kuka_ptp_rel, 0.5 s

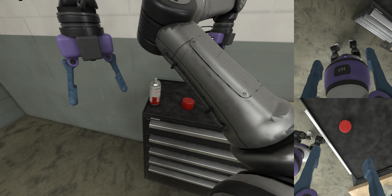R joints 123 -13 87 92 57 99 98, 381 -513 259, 0 0 -100, 0 -100 0, 100. L joints 125 2 -87 82 -55 98 -96, 372 -62 268, 0 0 -100, 0 -100 0, 100. Torso joints 255. Camera 117 -45 404, 72 -42 -56, -51 -86 0

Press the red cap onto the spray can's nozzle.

R: PTP_REL {A1 -10.15, A2 -0.80, A3 7.84, A4 3.40, A5 10.76, A6 -9.68, A7 1.85}
